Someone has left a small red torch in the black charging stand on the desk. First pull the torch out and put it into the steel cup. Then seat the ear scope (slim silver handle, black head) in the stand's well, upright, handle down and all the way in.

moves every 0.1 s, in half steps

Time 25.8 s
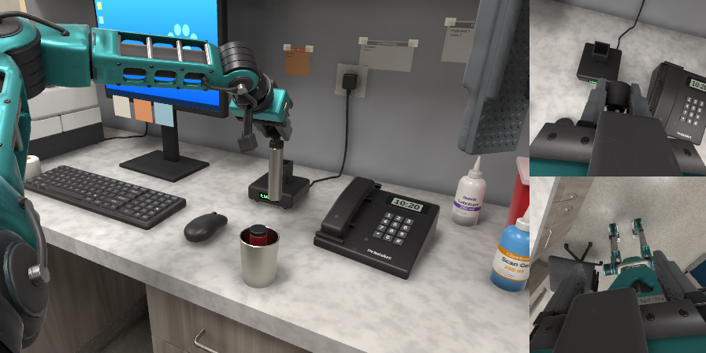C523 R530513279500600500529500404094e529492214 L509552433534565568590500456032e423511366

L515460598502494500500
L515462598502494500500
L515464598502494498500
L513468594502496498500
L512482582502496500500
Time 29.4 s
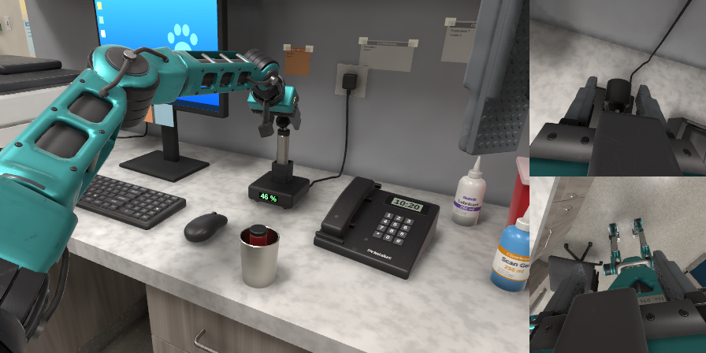C523 R530513279500600500529500404094e529492214 L514556470529564571593500462056e454520373

L488474473
L485468466
L480456454
L477448444
L475446441e441482484
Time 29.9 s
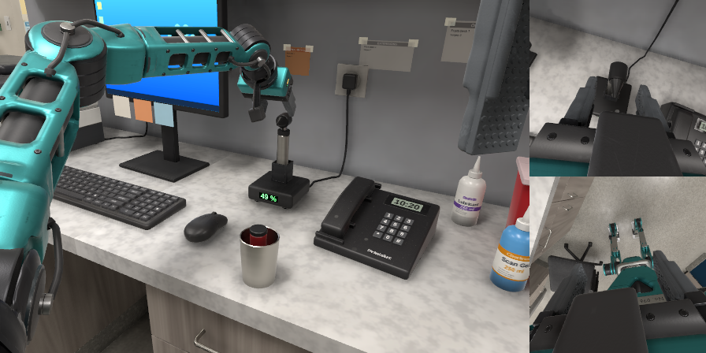C523 R530513279500600500529500404094e529492214 L509545458529564571592500462056e440513371

L477452448
L483468462
L490480477
L497492490
hold
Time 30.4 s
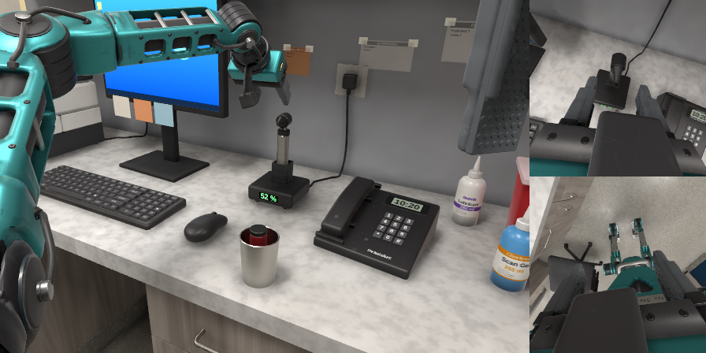C523 R530513279500600500529500404094e528492214 L506538450529564571593500462056e431511368

L500500500
hold
hold
hold
hold
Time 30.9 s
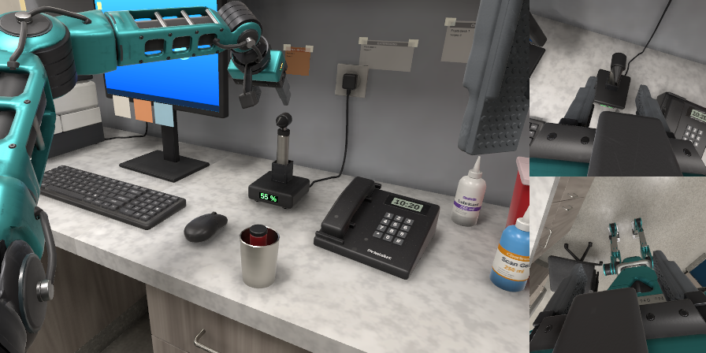C523 R530513279500600500529500404094e528492214 L506538450529564571593500462056e431511368

hold
hold
hold
hold
hold
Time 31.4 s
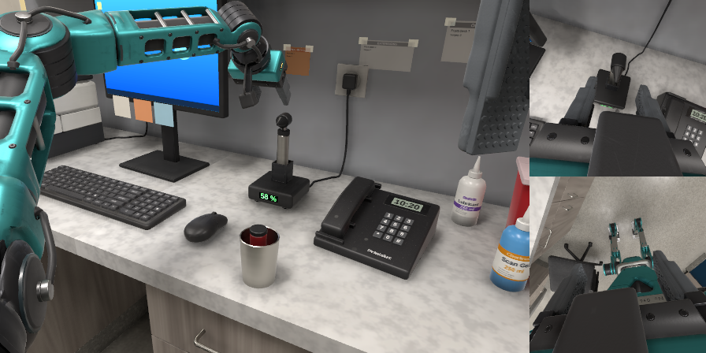C523 R530513279500600500529500404094e528492214 L506538450529564571593500462056e432511368

hold
hold
hold
hold
hold
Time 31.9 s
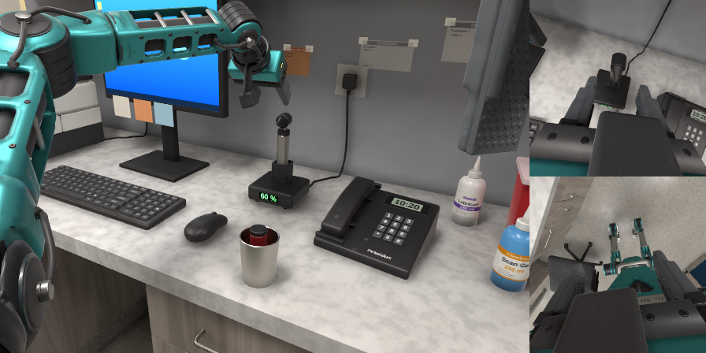C523 R530513279500600500529500404094e528492214 L506538450529564571593500462056e432511368

done
